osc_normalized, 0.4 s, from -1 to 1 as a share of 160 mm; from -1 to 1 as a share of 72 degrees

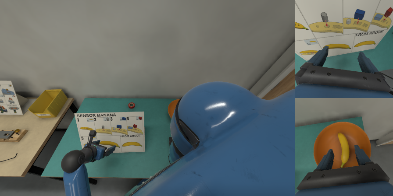R 225 -647 161, 44 -41 -80, -67 -74 1, 66. L 423 -48 161, 27 -51 -82, -88 -48 0, 94. Base. Camera 87 -56 806, 49 -48 -72, -70 -71 0

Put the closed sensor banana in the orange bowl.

[-0.040, 0.036, 0.092, 0.000, 0.000, 0.000, -0.40, 0.000, -0.001, -0.002, 0.000, 0.000, 0.000, -1.00, 0.000, 0.000, 0.000]
